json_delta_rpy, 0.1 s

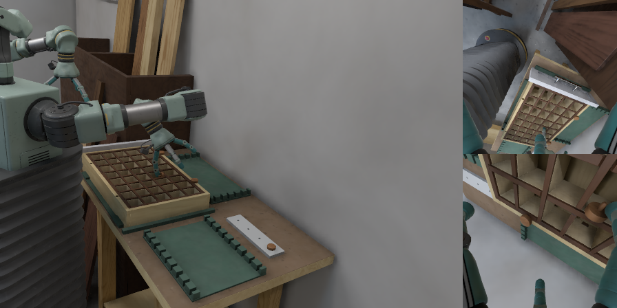R 466 -319 117, 17 -59 -79, 72 62 -31, 142, tips 0 -95 138, 82 48 138, -82 48 139. L 444 210 265, 0 -1 -100, 89 45 0, 142, tips 0 109 127, 95 -55 129, -95 -55 129. Base. Camera -691 -1046 715, 85 38 -37, 44 -89 11

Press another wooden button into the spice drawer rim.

{"right": {"position": {"x": 0.4, "y": 0.2, "z": 1.5}}}
